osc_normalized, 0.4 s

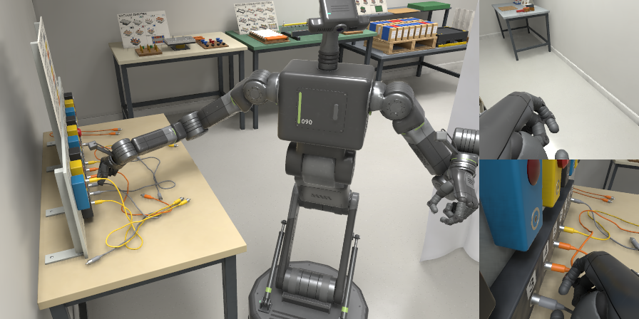R 268 -772 69, 31 -41 -86, -80 -60 0, 10, tips 15 28 107, 18 63 107, 7 44 64, -10 42 56, -22 41 51. L 363 354 237, 29 -48 -83, -86 -50 -1, 12, tips 17 -28 106, 18 -67 108, 6 -43 74, -10 -40 66, -21 -39 60. Base. Camera 1325 190 880, -82 -31 -48, -34 94 -2

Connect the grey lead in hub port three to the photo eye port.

[0.456, 0.379, 0.128, -0.021, -0.017, 0.182, 0.75, 0.004, 0.004, -0.006, 0.000, 0.000, 0.000, 0.000, -0.005, 0.041, 0.001, -0.011, 0.049, 0.001, -0.007, 0.027, -0.001, 0.005, -0.001, 0.000, 0.000, 0.000, 0.75, 0.000, 0.000, 0.000, 0.000, 0.000, 0.000, 0.000, 0.000, 0.000, 0.000, 0.000, 0.000, 0.000, 0.000, 0.000, 0.000, 0.000, 0.000]
